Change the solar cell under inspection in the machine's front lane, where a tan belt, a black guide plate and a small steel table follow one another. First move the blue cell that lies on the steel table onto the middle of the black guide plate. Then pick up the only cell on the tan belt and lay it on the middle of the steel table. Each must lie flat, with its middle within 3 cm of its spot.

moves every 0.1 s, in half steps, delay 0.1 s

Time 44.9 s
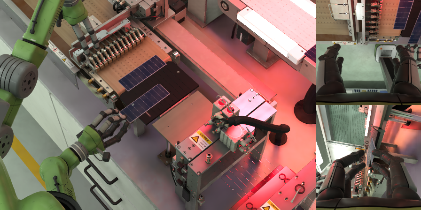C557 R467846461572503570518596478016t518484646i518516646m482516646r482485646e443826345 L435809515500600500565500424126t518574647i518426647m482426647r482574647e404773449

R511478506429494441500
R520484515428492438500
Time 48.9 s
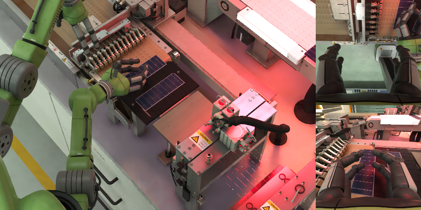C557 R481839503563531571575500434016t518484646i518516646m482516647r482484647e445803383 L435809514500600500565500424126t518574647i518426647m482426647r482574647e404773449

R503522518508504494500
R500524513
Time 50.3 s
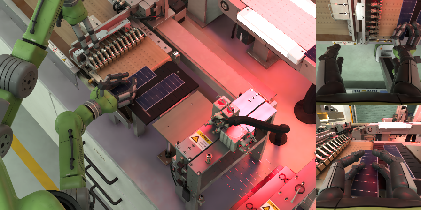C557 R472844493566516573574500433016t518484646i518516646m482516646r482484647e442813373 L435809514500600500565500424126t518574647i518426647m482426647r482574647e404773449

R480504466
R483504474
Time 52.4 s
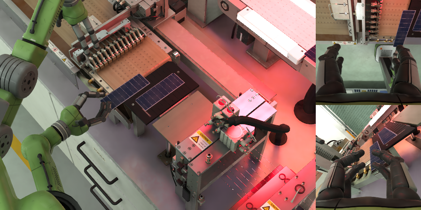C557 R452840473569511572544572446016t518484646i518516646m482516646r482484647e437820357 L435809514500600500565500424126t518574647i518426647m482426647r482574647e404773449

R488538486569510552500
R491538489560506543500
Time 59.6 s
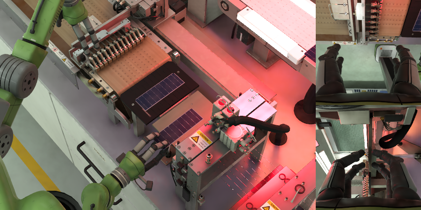C557 R497851442572500570500600500015t518485646i518516647m482515646r482484647e448828324 L435809515500600500565500424126t518574647i518426647m482426647r482574647e404773449

R473498472
R475494473499500497500
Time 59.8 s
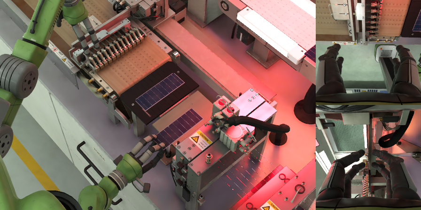C557 R494851439572500570500600500015t518485646i518516647m482515646r482484647e448828321 L435809515500600500565500424126t518574647i518426647m482426647r482574647e404773449

R482484484483500486500
R490472497467502472500
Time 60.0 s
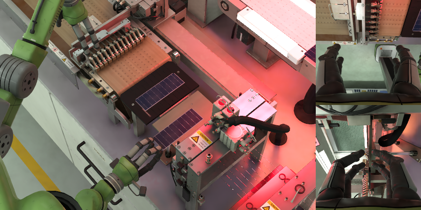C557 R492850437572500570501600498015t518485646i518516647m482515646r482484647e448828320 L435809514500600500565500424126t518574647i518426647m482426647r482574647e404773449

R494466504449504458500
R496464505435504449500
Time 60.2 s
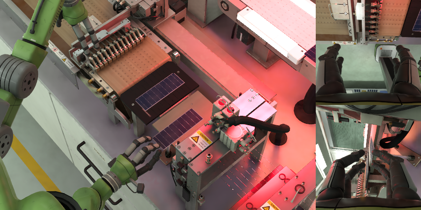C557 R492847437572502569513598484015t518485646i518516647m482515646r482484647e448827319 L435809514500600500565500424126t518574647i518426647m482426647r482574647e404773449

R502470507427504447500
R510478509426504444500
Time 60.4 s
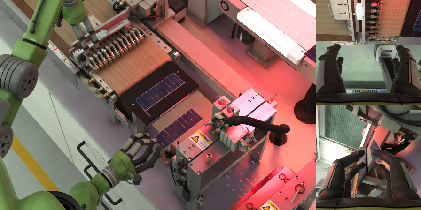C557 R492844438574505567530587460015t518485646i518516647m482515646r482484647e449825320 L435809515500600500565500424126t518574647i518426647m482426647r482574647e404773449

R520484517423502445500
R530488523423502447500
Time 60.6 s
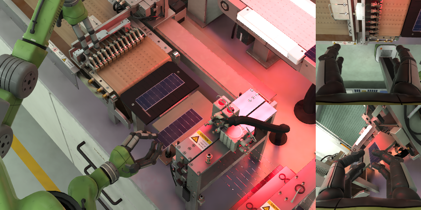C557 R494842440577509563547559434015t518485646i518516647m482515646r482484647e448823324 L435809514500600500565500424126t518574647i518426647m482426647r482574647e404773449

R536490526429500454500
R537494527437496461500
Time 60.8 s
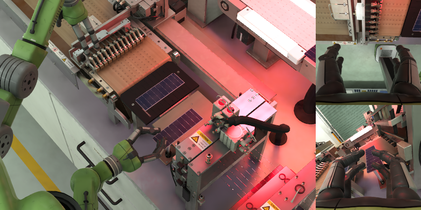C557 R497841442578511561553537424015t518485646i518516647m482515646r482484647e448823326 L435809514500600500565500424126t518574647i518426647m482426647r482574647e404773449

R537504527451494469500
R536516524466496481500
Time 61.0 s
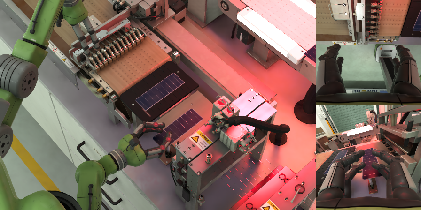C557 R501841445579514560558513420015t518485646i518516647m482515646r482484647e448821330 L435809515500600500565500424126t518574647i518426647m482426647r482574647e404773449

R526520517482498490500
R514520509
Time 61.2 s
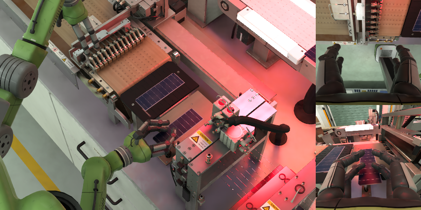C557 R504843448579515559559501420015t518485646i518516647m482515646r482484647e448821334 L435809515500600500565500424126t518574647i518426647m482426647r482574647e404773449

R511512504
R515504505
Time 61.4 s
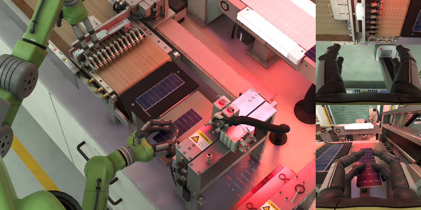C557 R506845449579515559560500420015t518485646i518516647m482515646r482484647e448821336 L435809515500600500565500424126t518574647i518426647m482426647r482574647e404773449

R523504507m500501501
R532504512
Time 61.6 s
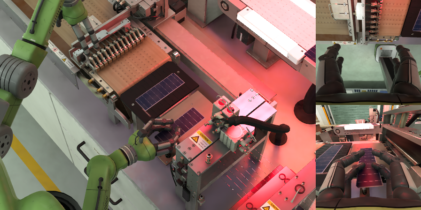C557 R507845450579515559560500420015t518485646i518516647m482515646r482484647e449821337 L435809514500600500565500424126t518574647i518426647m482426647r482574647e404773449

R535504516
R536504514
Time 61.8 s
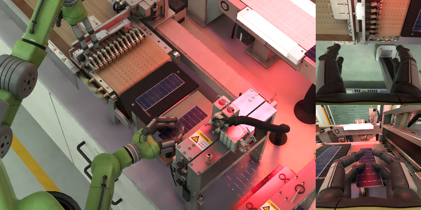C557 R511845451579515559560500420015t518485646i518516647m482516647r482484647e449821339 L435809514500600500565500424126t518574647i518426647m482426647r482574647e404773449

R529504509
R521502507
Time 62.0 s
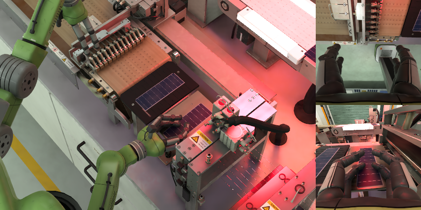C557 R514845453579515559560500420015t518485646i518516647m482516647r482484647e450821341 L435809515500600500565500424126t518574647i518426647m482426647r482574647e404773449

Rm500501500r500499500
hold
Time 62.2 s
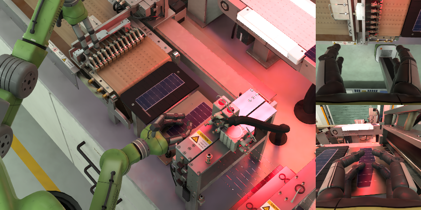C557 R516845454579515559560500420015t518485646i518516647m482516647r482484647e451821343 L435809515500600500565500424126t518574647i518426647m482426647r482574647e404773449

hold
R499488496t500496500i500503500m500504500r500496500
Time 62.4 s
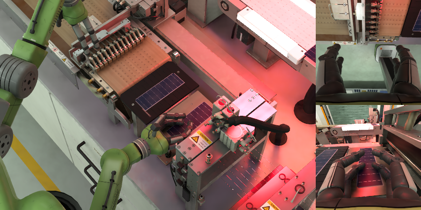C557 R516845454579515559560500420015t518485646i518516647m482516647r482484646e451821343 L435809514500600500565500424126t518574647i518426647m482426647r482574647e404773449

R497474495t500491500i500509500m500511500r500489500
R487464494499500502500t500488501i500512500m500514500r500486500
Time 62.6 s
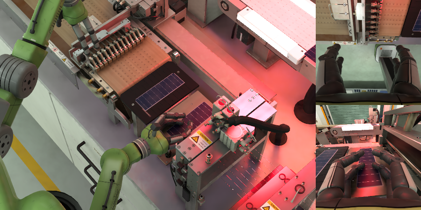C557 R516843454579515559560500420019t518482646i518517647m482518647r482482647e451821343 L435809515500600500565500424126t518574647i518426647m482426647r482574647e404773449

R471464491m500509500r500491500
R448462485499500502500t500496500i500505500
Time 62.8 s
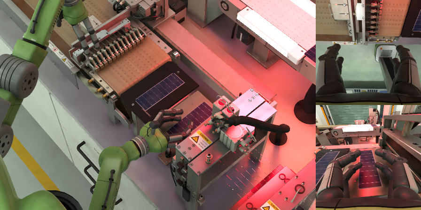C557 R514840454579516559560500420034t518474647i518525647m482527647r482473647e450820342 L435809515500600500565500424126t518574647i518426647m482426647r482574647e404773449

R429464479497500503500
R417466477496500505500
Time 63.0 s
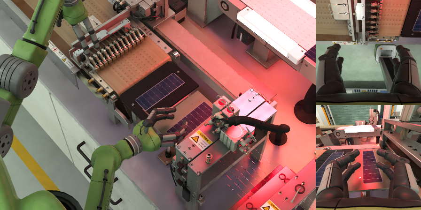C557 R506835452579518559560500420039t518472647i518528647m482528647r482471647e449818338 L435809515500600500565500424126t518574647i518426647m482426647r482574647e404773449

R411466475496500505500r500501500
R413470476496500505500
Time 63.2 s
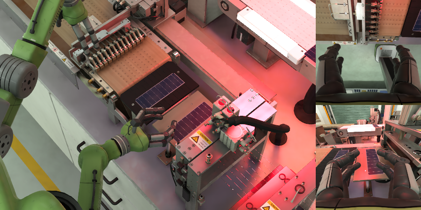C557 R499833450578520559560500420039t518472646i518528647m482529647r482471647e448818336 L435809514500600500565500424126t518574647i518426647m482426647r482574647e404773449

R421476478496500505500
R440482485
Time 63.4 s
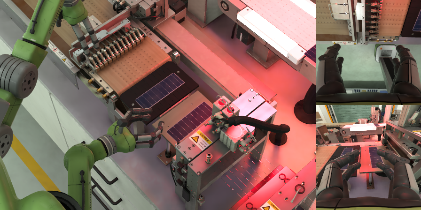C557 R490830448578522559560500420039t518472646i518528647m482529647r482472647e448816334 L435809514500600500565500424126t518574647i518426647m482426647r482574647e404773449

R459488489499502502500
R480494491499502502500
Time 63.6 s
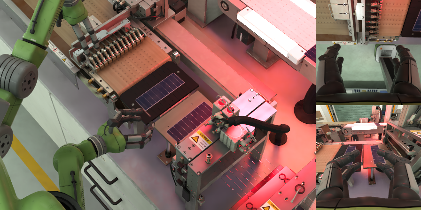C557 R485829446578523559560500420039t518472646i518528647m482529647r482472647e448816333 L435809514500600500565500424126t518574647i518426647m482426647r482574647e404773449

hold
hold
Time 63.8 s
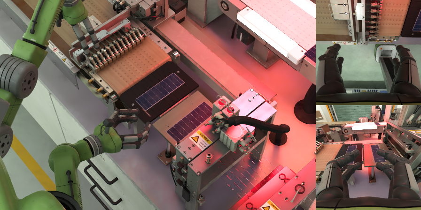C557 R483828446578524558560500420039t518472646i518528647m482529647r482472647e448815333 L435809515500600500565500424126t518574647i518426647m482426647r482574647e404773449

hold
hold
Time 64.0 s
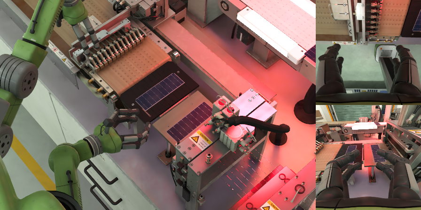C557 R483828446578524558560500420039t518472646i518528647m482529647r482472647e448815333 L435809515500600500565500424126t518574647i518426647m482426647r482574647e404773449

R499498497
hold
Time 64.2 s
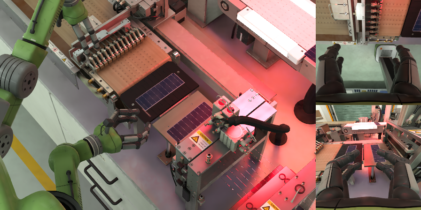C557 R483828446578524558560500420039t518472646i518528647m482529647r482472647e448815333 L435809515500600500565500424126t518574647i518426647m482426647r482574647e404773449

hold
hold
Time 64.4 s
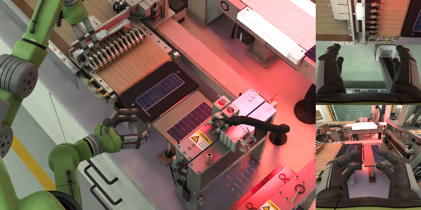C557 R483828446578524558560500420039t518472646i518528647m482529647r482472647e447815333 L435809515500600500565500424126t518574647i518426647m482426647r482574647e404773449

hold
hold
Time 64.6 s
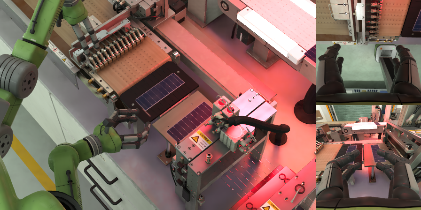C557 R483828446578524558560500420039t518472646i518528647m482529647r482472647e447815334 L435809515500600500565500424126t518574647i518426647m482426647r482574647e404773449

done
